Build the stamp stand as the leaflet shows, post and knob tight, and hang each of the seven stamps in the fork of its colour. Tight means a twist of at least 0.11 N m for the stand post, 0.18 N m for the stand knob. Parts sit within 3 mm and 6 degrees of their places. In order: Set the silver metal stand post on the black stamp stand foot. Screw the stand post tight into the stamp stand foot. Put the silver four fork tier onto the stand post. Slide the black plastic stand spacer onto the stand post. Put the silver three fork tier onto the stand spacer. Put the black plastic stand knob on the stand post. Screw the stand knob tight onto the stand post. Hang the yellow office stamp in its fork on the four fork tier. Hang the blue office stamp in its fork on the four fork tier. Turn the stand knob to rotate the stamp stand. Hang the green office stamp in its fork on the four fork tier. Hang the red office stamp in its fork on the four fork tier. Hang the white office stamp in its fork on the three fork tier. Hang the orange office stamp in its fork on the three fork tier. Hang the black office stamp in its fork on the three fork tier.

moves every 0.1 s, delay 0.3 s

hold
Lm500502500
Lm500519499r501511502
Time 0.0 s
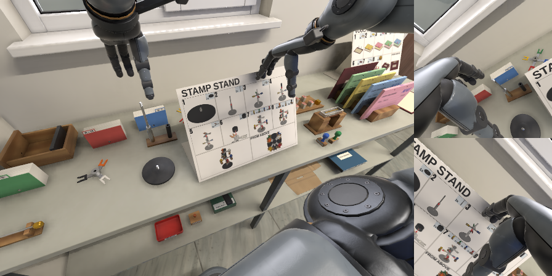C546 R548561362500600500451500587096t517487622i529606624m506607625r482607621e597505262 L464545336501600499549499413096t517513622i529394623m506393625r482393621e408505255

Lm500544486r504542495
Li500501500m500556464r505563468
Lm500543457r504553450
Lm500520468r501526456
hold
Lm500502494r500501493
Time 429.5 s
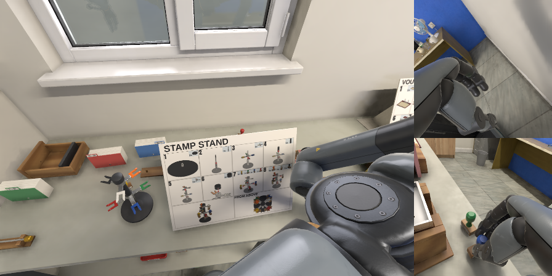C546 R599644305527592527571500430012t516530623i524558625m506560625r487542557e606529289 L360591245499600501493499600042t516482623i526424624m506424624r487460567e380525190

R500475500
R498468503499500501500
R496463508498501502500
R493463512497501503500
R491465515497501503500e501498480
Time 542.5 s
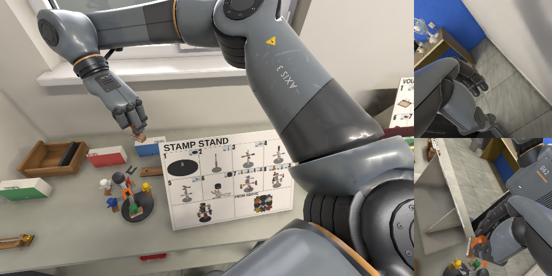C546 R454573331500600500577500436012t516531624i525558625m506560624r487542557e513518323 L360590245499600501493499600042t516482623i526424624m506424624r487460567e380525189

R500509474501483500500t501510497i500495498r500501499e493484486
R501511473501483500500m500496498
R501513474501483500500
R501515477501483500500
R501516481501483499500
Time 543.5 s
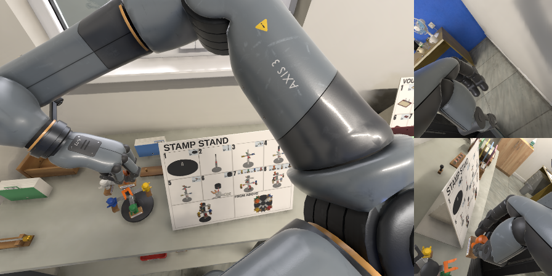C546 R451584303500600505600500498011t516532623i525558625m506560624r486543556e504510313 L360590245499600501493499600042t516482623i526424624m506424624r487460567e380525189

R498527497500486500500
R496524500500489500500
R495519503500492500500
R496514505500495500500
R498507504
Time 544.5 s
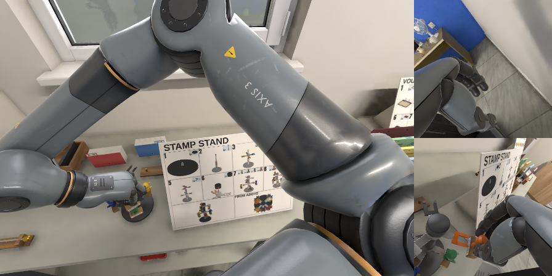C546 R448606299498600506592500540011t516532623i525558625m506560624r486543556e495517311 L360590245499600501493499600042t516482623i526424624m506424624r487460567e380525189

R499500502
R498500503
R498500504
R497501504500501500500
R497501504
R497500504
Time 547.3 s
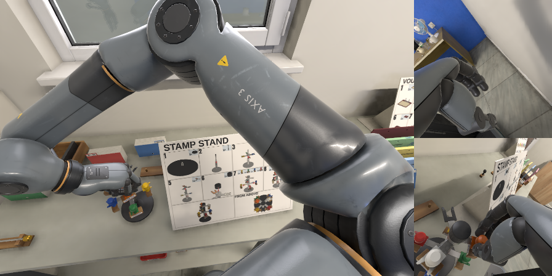C546 R443607306498600506592500539011t517531623i525558625m506560624r486543556e494519311 L360590245499600501493499600042t516482623i526424624m506424624r487460567e380525190

Rt500499500i500501500
Rt500498500i500502500m500502500
Rt500498500i500502500m500502500
Rt500496500i500505500m500505500
Rt500496500i501507500m500506500r500499504
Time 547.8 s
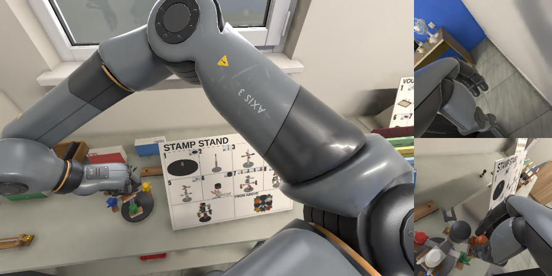C546 R443607306498600506592500539014t517530624i525560625m506561624r486543556e494519311 L360590245499600501493499600042t516482623i526424624m506424624r487460567e380525190

Rt500498500r500499505
Rr500499505
Rr500499505
Rr500499505
Rr500499504
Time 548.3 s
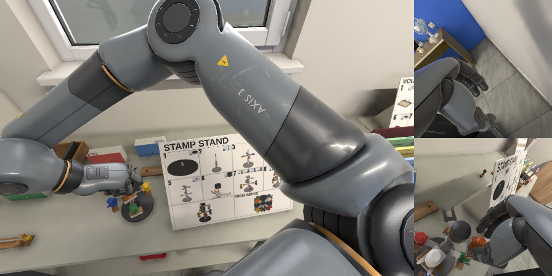C546 R443607306498600506592500539025t516526624i525567625m506568624r487542560e494519311 L360590245499600501493499600042t516482623i526424624m506424624r487460567e380525190

Rr500499503
hold
hold
R501495500
R501489500
R501481500
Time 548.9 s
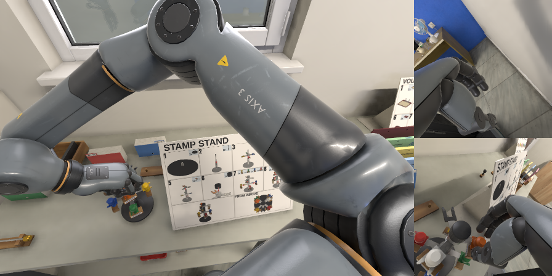C546 R443607306498600506592500539026t516526624i525568625m506568624r487540567e494519311 L360590245499600501493499600042t516482623i526424624m506424624r487460567e380525190

R500475500
R500472502499502499500e507485497
R500470507497504499500
R499471517496507499500
R498474528495509498500e507495502
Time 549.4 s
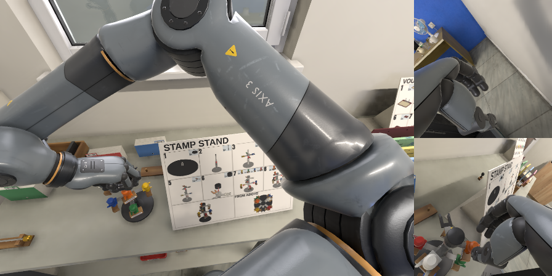C546 R443599305498600506592500539026t516526624i525568625m506568624r487540567e496515311 L360590245499600501493499600042t516482623i526424624m506424624r487460567e380525190

R499480535494509498500e504496500
R500486537495508499500
R503492536496506499500
R507497535497504499500
R512499536497503499500
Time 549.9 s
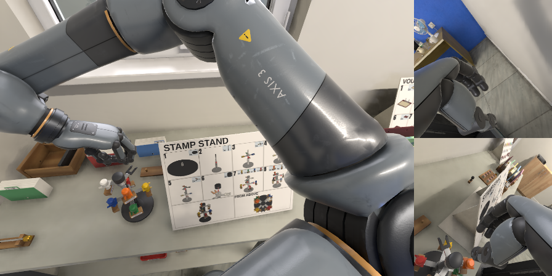C546 R443585316501600497597500526026t516526624i525568625m506568624r487540567e500511311 L360590245499600501493499600042t516482623i526424624m506424624r487460567e380525189

R516500537497503499500
R520499535498502500500
R523500531498502500500
R525500525498502500500
R526501520498501499500e518496507
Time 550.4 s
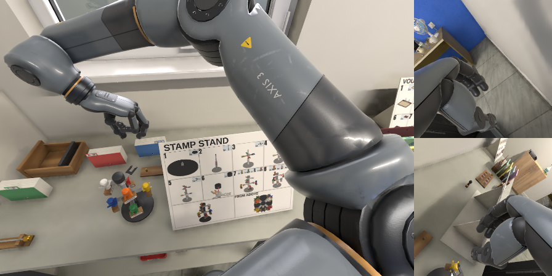C546 R448582336502599490598500518026t516526624i525568625m506568624r487540567e504515317 L360590245499600501493499600042t516482623i526424624m506424624r487460567e380525189

R528503517498500499500
R529505516
R531508515498499500500
R532509515
R533511514499499499500
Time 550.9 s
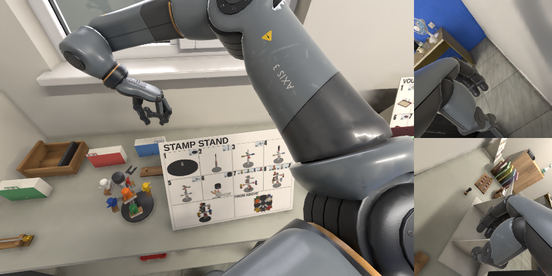C546 R462583349502599485599500515026t516526624i525568625m506568624r487540567e514514322 L360590245499600501493499600042t516482623i526424624m506424624r487460567e380525189

R533512513498499499500
R534513513e523499504
R535514513499500499500
R535514512498499500500
R535514511498499500500
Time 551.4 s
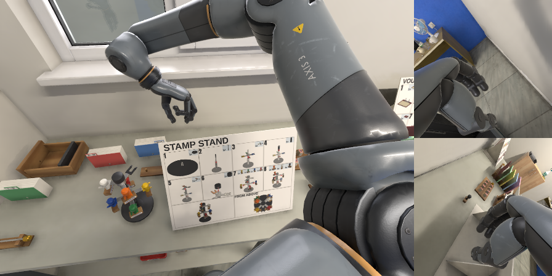C546 R479589357503598482599500517026t516526624i525568625m506568624r487540567e528514326 L360590245499600501493499600042t516482623i526424624m506424624r487460567e380525189

R534513509499499499500
R533513508499498499500
R533513507499497500500
R534513507500497500500
R534514507500497499500
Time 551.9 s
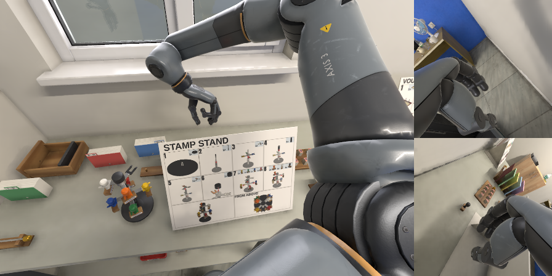C546 R499596363504598480598500519026t516526624i525568625m506568624r487540567e541515327 L360590245499600501493499600042t516482623i526424624m506424624r487460567e380525189

R533515506499497499500
R532515506499497500500e524508499
R533516506499497500500e527513499
R533517505499498500500
R532517505500498499500
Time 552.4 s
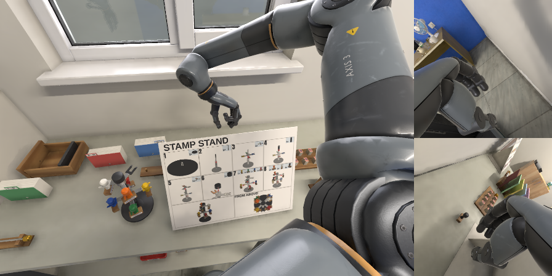C546 R517604367506597478597500524026t516526624i525568625m506568624r487540567e554516327 L360590245499600501493499600042t516482623i526424624m506424624r487460567e380525189

R530517505500497499500e520511497
R529518505499497500500e522515497
R531521505500497500500
R532522505500497500500e519512495
R530523504500498500500
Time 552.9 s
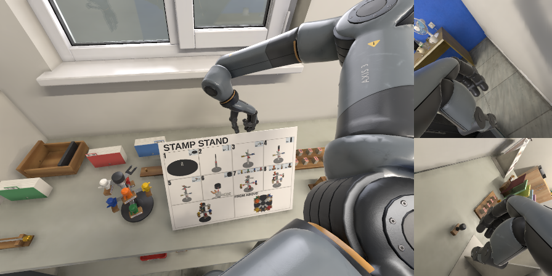C546 R535613370507597477596500529026t516526624i525568625m506568624r487540567e567522325 L360590245499600501493499600042t516482623i526424624m506424624r487460567e380525189

R525525503501498500500
R516525502
R509522501
R504518500
R501514499
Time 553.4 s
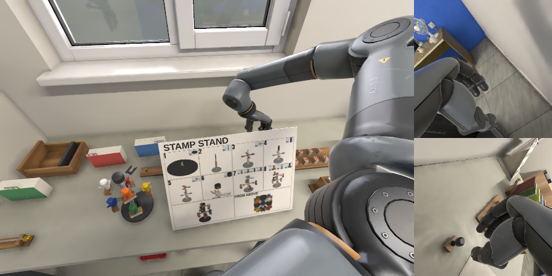C546 R551626372508597477594500534026t516526624i525568625m506568624r487540567e575529324 L360590245499600501493499600042t516482623i526424624m506424624r487460567e380525189

R500507499
hold
hold
R500500500t500497500i500503500m500503500
R500501500500499500500
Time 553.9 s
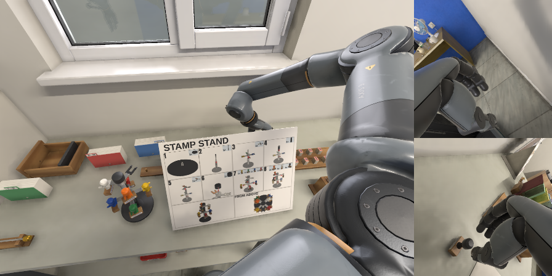C546 R553635372508597478594500534026t516526624i525568625m506568624r487540567e574532325 L360590245499600501493499600042t516482623i526424624m506424624r487460567e380525189

R500502500i500503500
R500504500500499500500
R500505500500499500500
R500505500500499500500
R500505500500498500500
R500505500
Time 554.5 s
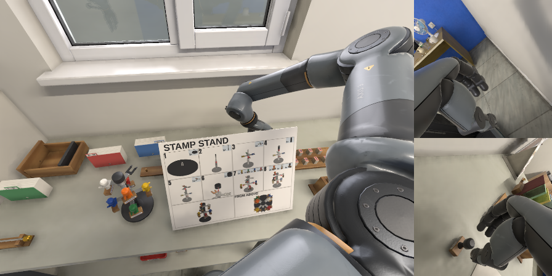C546 R553636372508597478594500535031t516523624i526571625m506571624r487540567e574533326 L360590245499600501493499600042t516482623i526424624m506424624r487460567e380525189

R500506499500499500500
R500506500500499500500
R499505500500498500500
R499505500
R500505499500499500500
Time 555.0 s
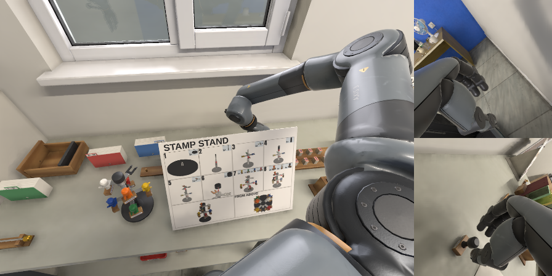C546 R553639372509597478593500538032t516523624i526571625m506571624r487540567e573534326 L360590245499600501493499600042t516482623i526424624m506424624r487460567e380525190

R500505500500498500500
R500505500
R500505500500499500500
R500504500
hold
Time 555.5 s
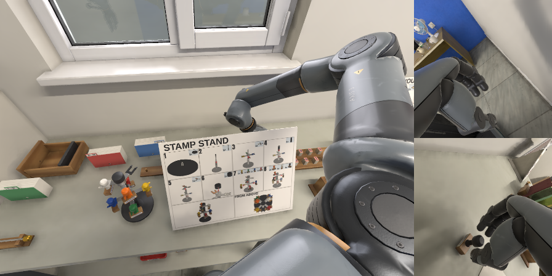C546 R553642372510597478591500541032t516523624i526571625m506571624r487540567e572535327 L360590245499600501493499600042t516482623i526424624m506424624r487460567e380525190

hold
Rt500501500i500499500
Rt500506500i500495500m500496500
hold
Ri499495500m500496500
Rt500504500i499495500m500495500
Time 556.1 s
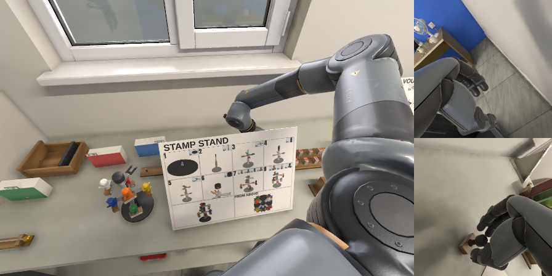C546 R553644372510597478591500542031t516523624i526571625m506571624r487540567e572536328 L360590245499600501493499600042t516482623i526424624m506424624r487460567e380525190

Rt500504500i499495500
Rt500504500i499494500m500495500
Rt500504500i499494500m500495500
Rt500499500i500499500m500495500
Rm500495500
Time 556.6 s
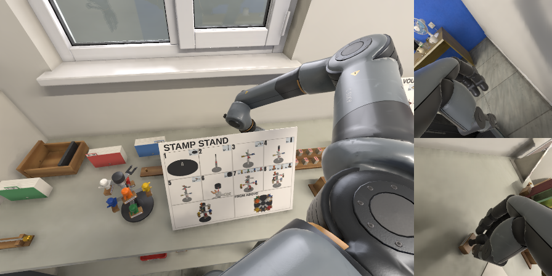C546 R553644372510597478591500542016t516530624i525563625m506564624r487540567e572536328 L360590245499600501493499600042t516482623i526424624m506424624r487460567e380525190

Rt501504499i500496499m500500499
Rt501509498i499494498m500500499r500500499
Rt501511498i499493499m500499499r500500497
hold
Rm500497499r500500497
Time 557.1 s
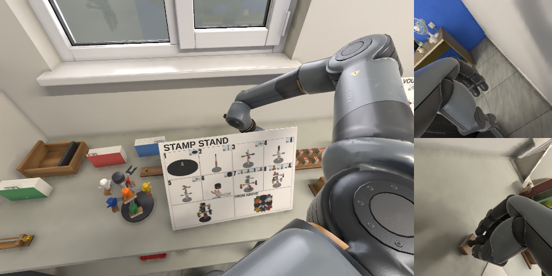C546 R553644372510597478591500542014t516530624i525561625m506560624r487540567e572536327 L360590245499600501493499600042t516482623i526424624m506424624r487460567e380525189

Ri499494498r500500497
Rr500500497
hold
Rt502510497r500500497
hold
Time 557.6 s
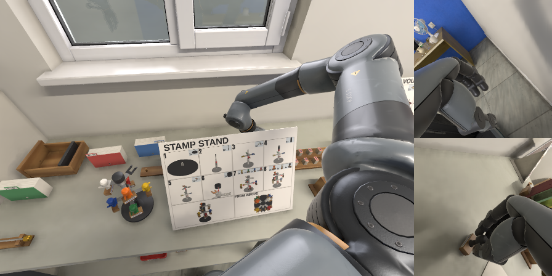C546 R553644372510597478591500542012t516531624i525560626m506560624r487540562e572536328 L360590245499600501493499600042t516482623i526424624m506424624r487460567e380525190

Ri499493498r500501497
hold
hold
R500495499m500497499r500501499
R500490499
R500484500t502511497r500501499
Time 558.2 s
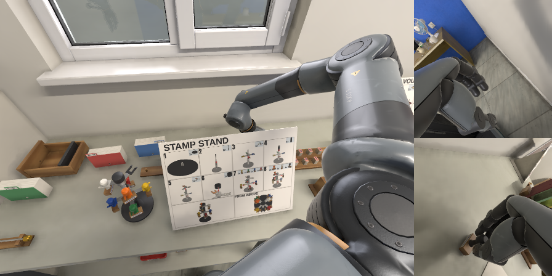C546 R553644372510597478591500542012t516531624i525560626m506560624r487541558e572536328 L360590245499600501493499600042t516482623i526424624m506424624r487460567e380525190

R499478500i499492497r500501499
R494472499
R490469499
R486470499m500496498
R483474499499501500500
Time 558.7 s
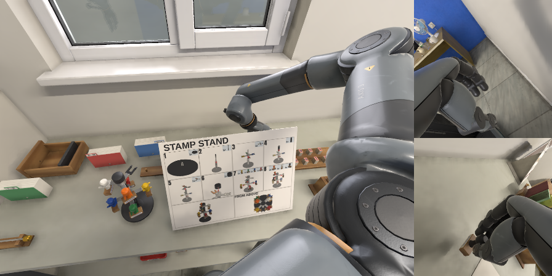C546 R553635372510597478591500542012t516531624i525560625m506560624r486543556e574533325 L360590245499600501493499600042t516482623i526424624m506424624r487460567e380525189

R479479498500503500500
R476481498500504500500
R473482497500504500500
R471484496500504500500
R468486494500504500500
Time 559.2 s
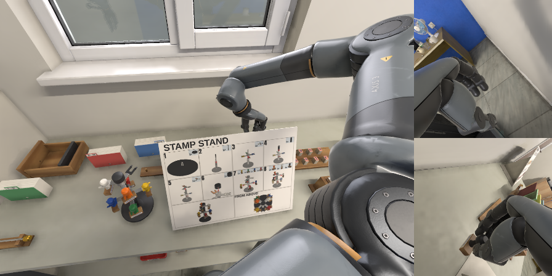C546 R543621371509597478592500539012t516531624i525560625m506559624r486543556e575528324 L360590245499600501493499600042t516482623i526424624m506424624r487460567e380525190

R467487494500504500500
R467489495501504500500
R468491494501504500500e476497507
R468492493500504500500
R469492493500504500500
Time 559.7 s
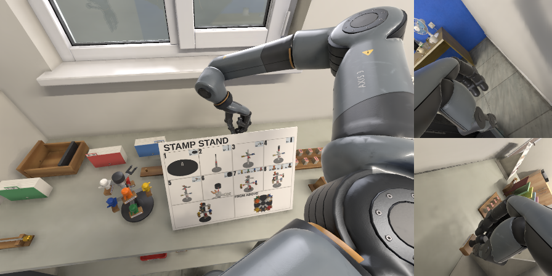C546 R526612369508597478595500532012t516531624i525560625m506559624r486543556e566526327 L360590245499600501493499600042t516482623i526424624m506424624r487460567e380525189

R469492493500505501500
R469493493500505501500
R468493493500504500500
R467493493499504500500
R466494492500504500500
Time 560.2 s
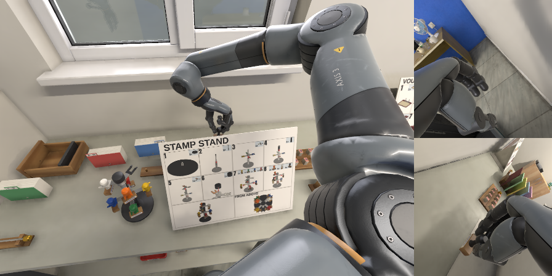C546 R509608365505597478597500523012t516531624i525560625m506559624r486543556e553526331 L360590245499600501493499600042t516482623i526424624m506424624r487460567e380525189

R467496492500504500500
R468496492500504500500
R469497491500504500500m500497499e471499497
R468498491500505501500e469496495
R468498492500505501500
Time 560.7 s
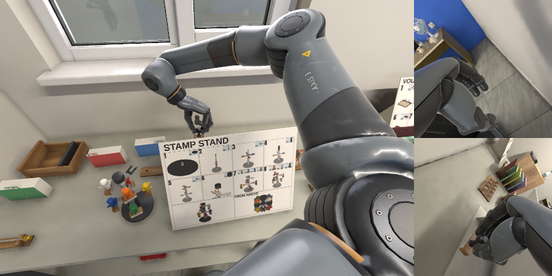C546 R490605361504597477599500516012t516531624i525560625m506559624r486543556e539528333 L360590245499600501493499600042t516482623i526424624m506424624r487460567e380525189

R469499491500505500500
R469500489500506500500
R468501488499506501500
R468500487499506500500
R469500486500506500500e471506489
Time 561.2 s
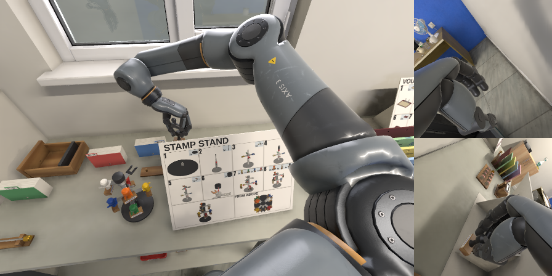C546 R472604356502597477600499506012t516531624i525560625m506560624r486543556e523530331 L360590245499600501493499600042t516482623i526424624m506424624r487460567e380525190

R471501485500506500500
R472500484500507501500
R475500483500507501500
R480503479500507500500
R483506474501508500500
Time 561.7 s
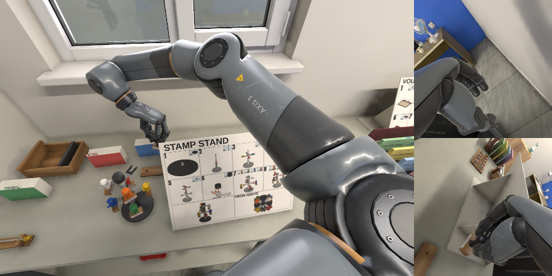C546 R455604349499597476600499494012t516531624i525560625m506560624r486543556e507535326 L360590245499600501493499600042t516482623i526424624m506424624r487460567e381525190

R486506474501507500500e494499495
R490504477501504500500
R494503482
R497502487500501500500
hold
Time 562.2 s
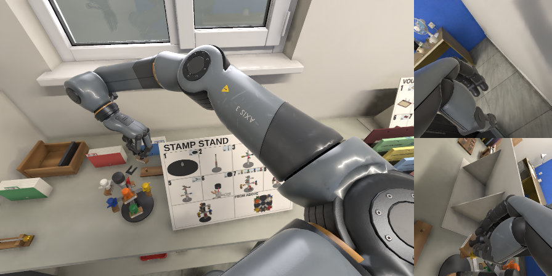C546 R445607336496597478598499481012t516531624i525560625m506560624r486543556e500539322 L360590245499600501493499600042t516482623i526424624m506424624r487460567e380525190

R500500499
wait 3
R500500499
R500499498501500500500
R499499496502500500500
R499499495502500500500
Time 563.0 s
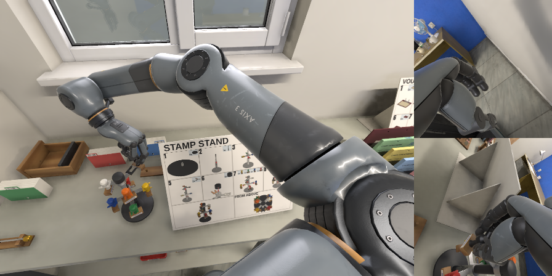C546 R444607332496598478598499480012t516531624i525560625m506560624r486543556e499538322 L360590245499600501493499600042t516482623i526424624m506424624r487460567e380525190

R499499495502500499500
R498499495502501499500
R498500494
R499500495
R499499496
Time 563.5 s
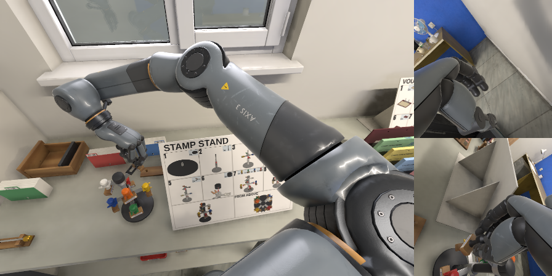C546 R443607330497598481598499480012t516531624i525560625m506560624r486543556e499537322 L360590245499600501493499600042t516482623i526424624m506424624r487460567e380525190

R499499497
R499500497
hold
R500500499
hold
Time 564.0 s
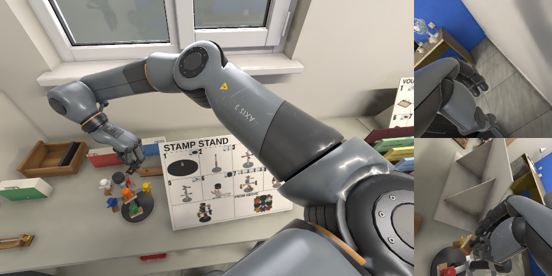C546 R442607328497598482598499479012t516531624i525560625m506560624r486543556e498537321 L360590245499600501493499600042t516482623i526424624m506424624r487460567e380525190

hold
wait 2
R499500500500499500500
R499500499
R499499498500499500500
R498499497500498500500
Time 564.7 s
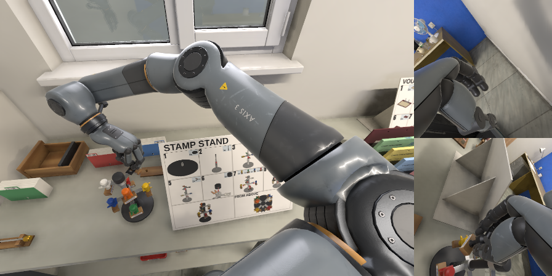C546 R442607327497598482598499479012t516531624i525560625m506560624r486543556e498537321 L360590245499600501493499600042t516482623i526424624m506424624r487460567e380525190

R497500497500498500500
R497500497500498501500t501510497i499491497m500498499
R497500497500498501500
R498500498500498500500
R498500499
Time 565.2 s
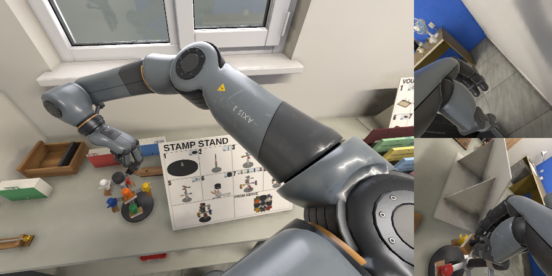C546 R441607326498598482598499482012t516532624i525561625m506560624r486543556e497537320 L360590245499600501493499600042t516482623i526424624m506424624r487460567e380525190

R500500501
hold
hold
R500500500500501500500
hold
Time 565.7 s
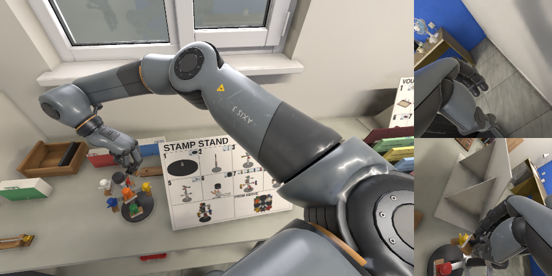C546 R441607326498598482599499484012t516532623i525560625m506560624r486543556e496537320 L360590245499600501493499600042t516482623i526424624m506424624r487460567e380525190

hold
R499499500
hold
hold
hold
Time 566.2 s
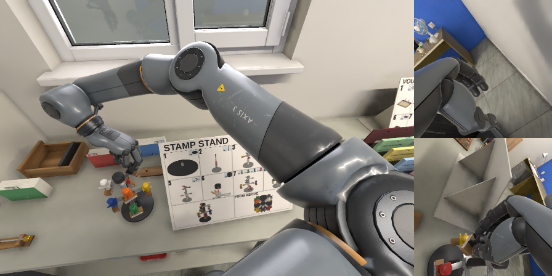C546 R441607326498598482599499483012t516532623i525560625m506560624r486543556e497537320 L360590245499600501493499600042t516482623i526424624m506424624r487460567e380525190

hold
hold
R500500500
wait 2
R501500500
R501500499500501500500
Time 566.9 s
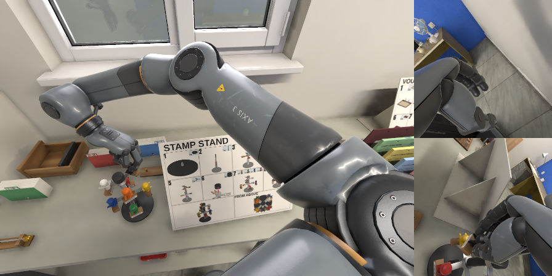C546 R441607326498598482599499483012t516532623i525560625m506560624r486543556e496537320 L360590245499600501493499600042t516482623i526424624m506424624r487460567e380525190

hold
R500501498500501500500
hold
hold
R500500499
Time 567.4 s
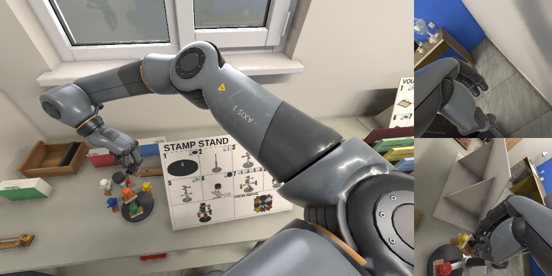C546 R441607325498598482598499483012t516532623i525560625m506560624r486543556e497537320 L360590245499600501493499600042t516482623i526424624m506424624r487460567e380525190

R500500499500501500500
Rt503510498
hold
hold
hold
hold
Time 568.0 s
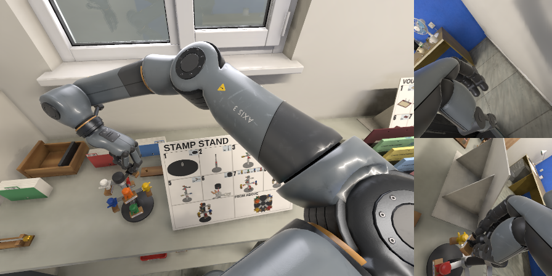C546 R441607325497598482598499481012t516531624i525560625m506560624r486543556e497537320 L360590245499600501493499600042t516482623i526424624m506424624r487460567e380525190

Rt501505499i500495499m500499500
Rt499500500i500499500m500499500
Rt500499500i500501500m500501500
Rt500498500i500502500m500502500
Rt501498500i500503500m500503500
Rt500498500i500503500m500503500
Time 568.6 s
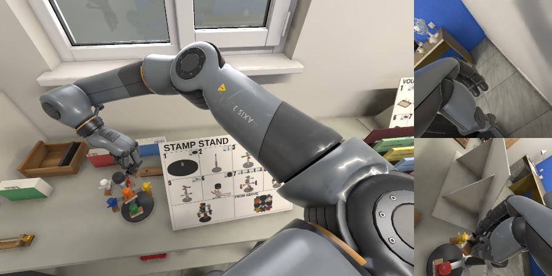C546 R441607325497598482598499481014t516530624i525561626m506560624r486543556e497537320 L360590245499600501493499600042t516482623i526424624m506424624r487460567e380525190

Rt500496499i501507499m500506500r500499504
Ri501505499r500499505
Rr500499505
Rt501499500r500499505
Rr500499505
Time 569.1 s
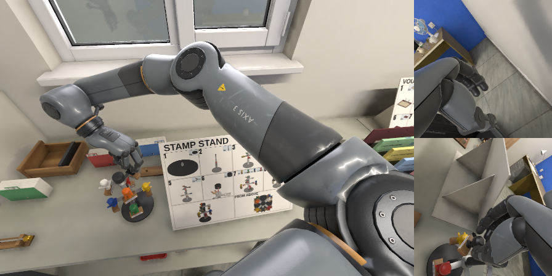C546 R441607325497598482598499481023t516527624i525566625m506565624r487542558e497537320 L360590245499600501493499600042t516482623i526424624m506424624r487460567e380525190

Rr500499504
Rr500499503
hold
hold
hold
